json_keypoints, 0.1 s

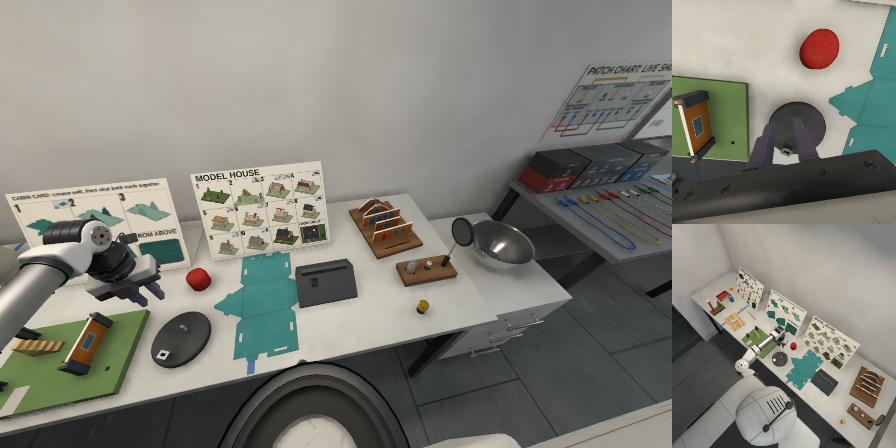R 612 377 126, 0 0 -100, 31 -95 0, 26. Base. Camera 250 -17 650, 70 -15 -70, -21 -98 0
{"arm": {"points": [611.8, 376.9, 246.0, 605.0, 399.1, 126.0, 619.3, 355.1, 126.0]}, "base": [0.0, 0.0, 0.000]}

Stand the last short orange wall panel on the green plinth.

{"arm": {"points": [628.5, 321.3, 247.0, 619.1, 341.5, 126.8, 638.2, 299.5, 127.2]}, "base": [0.1, 0.1, 0.000]}
